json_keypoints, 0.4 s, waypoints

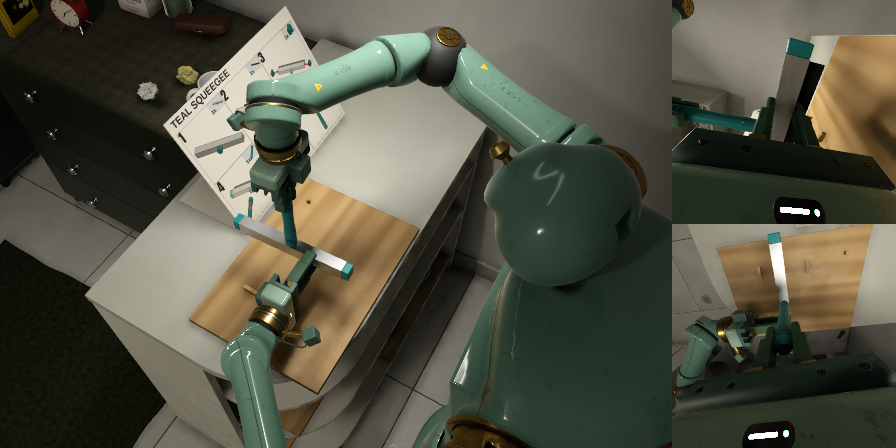R 519 -63 286, 1 1 -100, 8 -100 -1, 20. L 472 -46 143, 1 -100 0, 1 0 -100, 25. Base. Camera 131 428 1090, 29 -49 -82, -88 -48 -2
{"right": {"points": [517.7, -64.3, 405.5, 517.2, -42.5, 285.8, 520.4, -82.9, 285.2]}, "left": {"points": [471.5, 74.5, 143.5, 472.2, -45.4, 120.5, 471.9, -45.6, 165.7]}, "base": [0.0, 0.0, 0.000]}

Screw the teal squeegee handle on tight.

{"right": {"points": [518.6, -63.7, 406.7, 526.6, -56.0, 286.7, 511.4, -69.7, 286.6]}, "left": {"points": [472.3, 74.0, 145.2, 473.0, -46.0, 134.8, 472.9, -46.0, 154.8]}}
